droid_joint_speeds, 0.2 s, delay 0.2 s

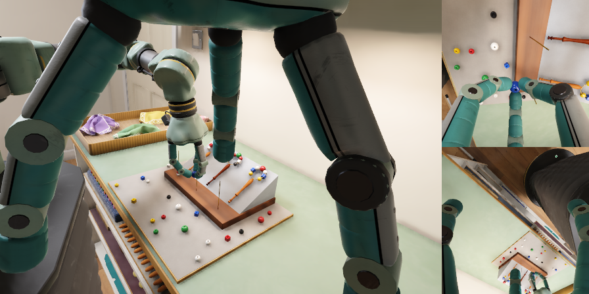R joints 120 42 -78 122 -99 129 96, 330 -171 360, 0 0 -100, -57 82 0, 142, tips 0 -82 147, 71 41 147, -71 41 147. L joints 96 60 -97 130 -129 99 94, 418 264 131, 17 -1 -98, 59 80 9, 12, tips 0 14 146, 12 -7 147, -12 -7 147. Torso joints 330. Base. Camera 299 -282 448, 29 87 -41, 95 -29 7

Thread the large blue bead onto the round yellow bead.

[0.00, 0.00, 0.00, 0.00, 0.00, 0.00, 0.00, 0.00, 0.000, 0.000, 0.000, 0.000, 0.000, 0.000, 0.000, 0.000, 0.000, 0.12, 0.35, -0.05, -0.15, 0.26, -0.07, -1.22, 1.00, 0.000, 0.000, 0.000, 0.000, 0.000, 0.000, 0.000, 0.000, 0.000, 0.000, 0.000, 0.000, 0.00]
